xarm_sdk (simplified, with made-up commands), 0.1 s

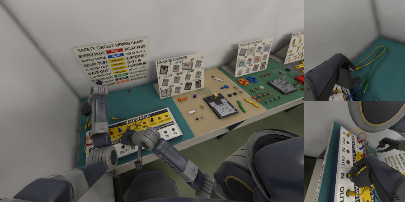R 326 62 75, 19 -7 -98, 36 93 0, 2, tips 14 37 124, 24 50 125, 6 57 125, -10 43 56, -22 42 51. L 555 277 112, 8 -1 -100, -7 -100 0, 12, tips 15 -27 125, 15 -66 126, 6 -43 74, -10 -40 66, -21 -39 59. Base. Head -11 52. Camera 107 -14 708, 61 -12 -78, -19 -98 0
right.set_servo_cartesian([326.3, 61.6, 74.7, 179.7, 11.8, 158.6])
right.set_gripper_position(17)
right.move_thumb(14.4, 36.7, 124.0)
right.move_index(24.0, 50.3, 125.3)
right.move_middle(5.6, 56.9, 125.3)
right.move_ring(-9.8, 43.1, 56.0)
right.move_little(-21.7, 41.6, 50.6)
left.set_servo_cartesian([555.3, 276.9, 112.2, -180.0, -4.9, -4.0])
left.set_gripper_position(109)
left.move_thumb(14.9, -27.4, 124.5)
left.move_index(15.1, -66.3, 125.8)
left.move_middle(6.1, -43.2, 74.1)
left.move_ring(-10.0, -39.8, 66.0)
left.move_little(-21.2, -39.3, 59.3)
base.move(0.0, 0.0, 0.0)
head.move(-11.0, 51.5)

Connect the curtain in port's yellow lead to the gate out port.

right.set_servo_cartesian([325.5, 61.0, 67.4, 180.0, 11.8, 158.6])
right.set_gripper_position(0)
right.move_thumb(15.4, 48.7, 119.9)
right.move_index(22.9, 47.2, 124.0)
right.move_middle(5.3, 47.1, 120.3)
right.move_ring(-10.0, 42.6, 55.9)
right.move_little(-21.0, 40.7, 51.0)
left.set_servo_cartesian([555.2, 275.6, 118.0, -180.0, -5.0, -13.0])
left.set_gripper_position(107)
left.move_thumb(14.9, -26.8, 124.5)
left.move_index(15.0, -65.5, 125.3)
left.move_middle(5.7, -43.6, 73.8)
left.move_ring(-10.1, -39.7, 66.0)
left.move_little(-21.7, -39.6, 59.1)
head.move(-10.9, 51.5)
